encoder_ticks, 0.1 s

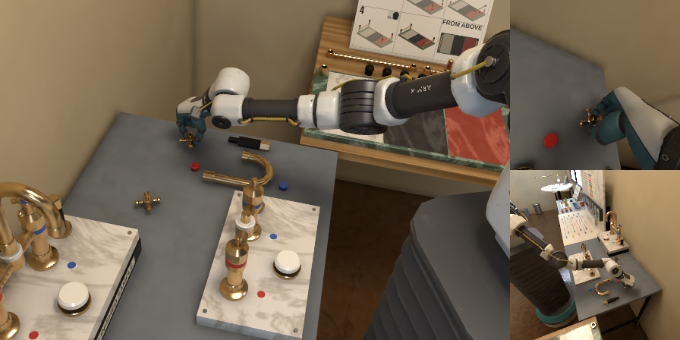R joints 17 42 47 23 -41 31, 413 -685 37, 1 0 -100, 66 -75 0, 8, tips 15 31 124, 15 63 125, 6 44 64, -9 41 57, -21 41 52. Torso joints 449. Base. Camera 551 370 938, -21 -70 -69, -97 21 8
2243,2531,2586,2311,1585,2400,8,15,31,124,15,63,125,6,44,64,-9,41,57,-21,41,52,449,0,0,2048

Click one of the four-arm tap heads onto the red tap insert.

2170,2573,2728,2343,1519,2436,0,17,50,117,18,44,119,6,45,62,-10,42,56,-21,42,51,449,0,0,2048
